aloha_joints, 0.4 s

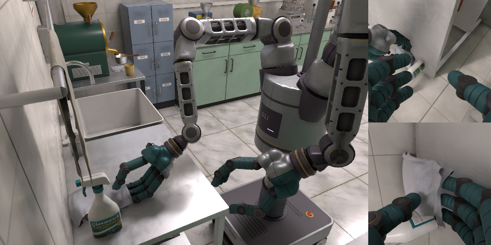R joints 2 81 20 90 23 -58 131, 931 63 927, 86 0 -51, -51 -1 -86, 34, tips 0 -32 232, 37 30 235, 0 30 234, -37 30 235. L joints 13 40 -35 124 -79 -55 -24, 634 350 1038, 63 -45 -63, -7 77 -63, 70, tips 0 51 232, 37 -48 235, 0 -48 235, -37 -48 234. Torso joints 256. Camera 1034 856 1695, -36 -78 -52, -91 42 0
[0.223, 0.699, -0.604, 2.168, -1.386, -0.962, -0.425, 0.35, 0.000, 0.051, 0.232, 0.037, -0.048, 0.235, 0.000, -0.048, 0.235, -0.037, -0.048, 0.234, 0.040, 1.405, 0.350, 1.567, 0.409, -1.014, 2.287, 0.17, 0.000, -0.032, 0.232, 0.037, 0.030, 0.235, 0.000, 0.030, 0.234, -0.037, 0.030, 0.235, 0.256]

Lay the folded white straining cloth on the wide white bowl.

[0.223, 0.699, -0.604, 2.168, -1.387, -0.962, -0.425, 0.35, 0.000, 0.051, 0.232, 0.037, -0.048, 0.235, 0.000, -0.048, 0.235, -0.037, -0.048, 0.234, 0.041, 1.399, 0.354, 1.557, 0.428, -0.989, 2.274, 0.22, 0.000, -0.039, 0.232, 0.037, 0.037, 0.235, 0.000, 0.036, 0.234, -0.037, 0.036, 0.235, 0.256]
